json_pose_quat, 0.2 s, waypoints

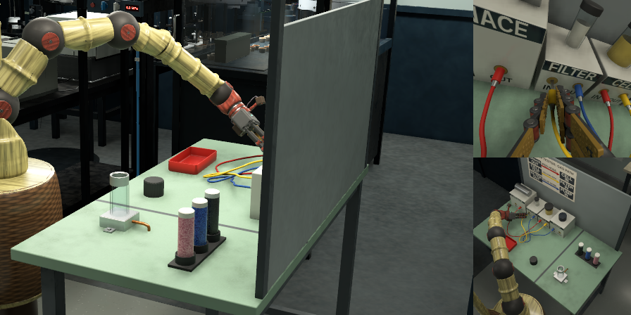R 816 280 67, 66 -48 -58, -32 -88 35, 13. Camera 681 -1843 720, 0 95 -30, 100 1 4
{"arm": {"position": [0.816, 0.280, 0.067], "rotation": [0.234, 0.885, -0.077, 0.395], "gripper": 0.013}}

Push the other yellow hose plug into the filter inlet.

{"arm": {"position": [0.821, 0.278, 0.066], "gripper": 0.000}}
